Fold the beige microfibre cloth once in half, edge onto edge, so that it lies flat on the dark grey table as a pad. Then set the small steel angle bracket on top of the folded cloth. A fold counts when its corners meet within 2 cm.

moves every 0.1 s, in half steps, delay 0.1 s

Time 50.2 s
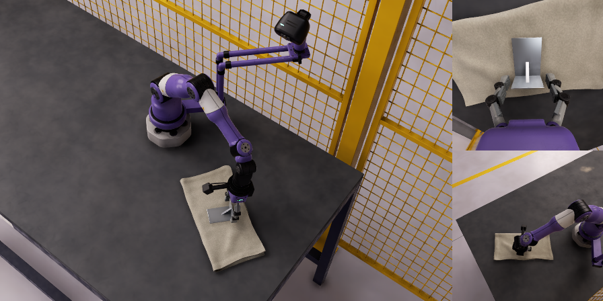C554 R516877474483598496478500598072

R500494500
R498470501
R497442503
R493416511
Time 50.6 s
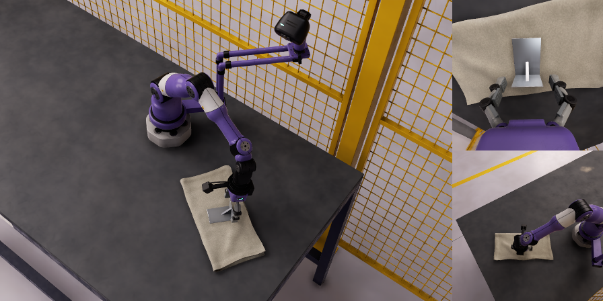C554 R516874474483598496478500598075

R488402520
R480406532
R475418542
R472438544
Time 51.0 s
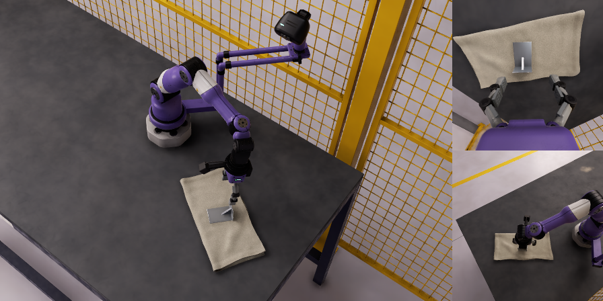C554 R514855479483599496478500598075

R473460540
R482482525
R495496509
hold
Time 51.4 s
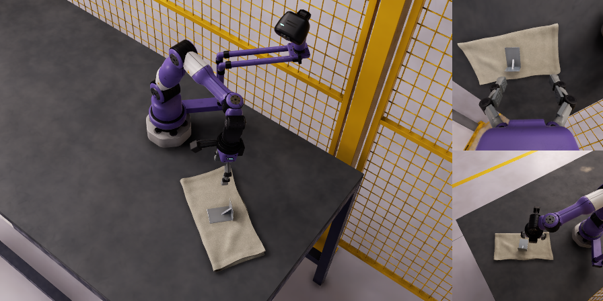C554 R508845486483599496478500598075

hold
hold
hold
hold
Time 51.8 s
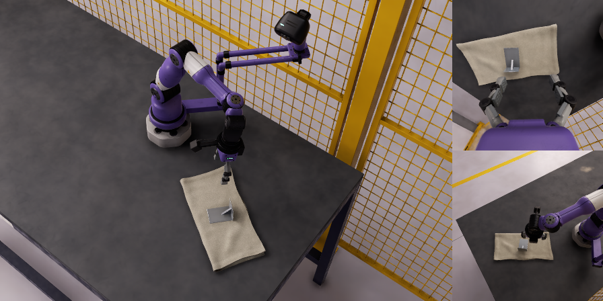C554 R508845487483598496478500598075

hold
hold
hold
hold
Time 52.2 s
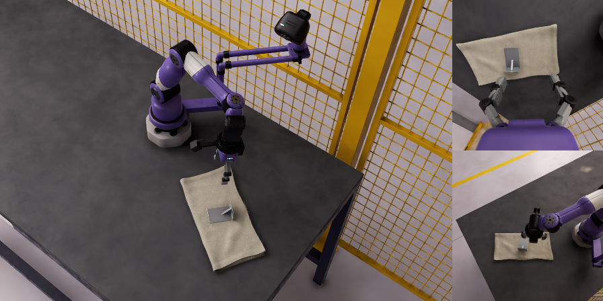C554 R508845487483598496478500598075

hold
hold
hold
hold
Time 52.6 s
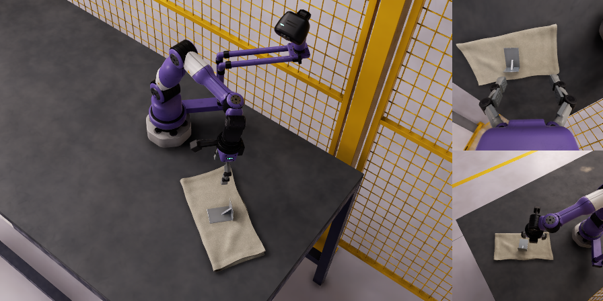C554 R508845487483598496478500598075

done
